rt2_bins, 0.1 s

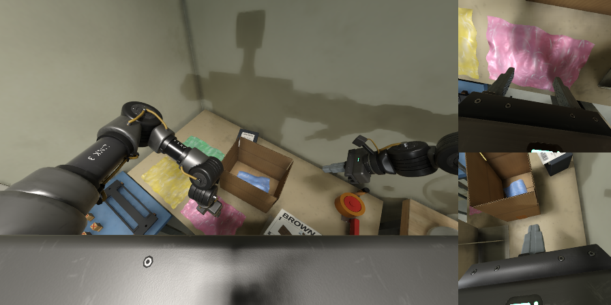R 388 -365 278, 29 50 -82, 87 -50 0, 0. L 290 81 101, 0 0 -100, -59 -81 0, 78. Base. Head 0 56. Camera 121 -1 784, 56 0 -83, 0 -100 0

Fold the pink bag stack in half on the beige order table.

0 128 128 128 128 128 128 255 127 128 121 128 128 128 75 128 128 128 128 128
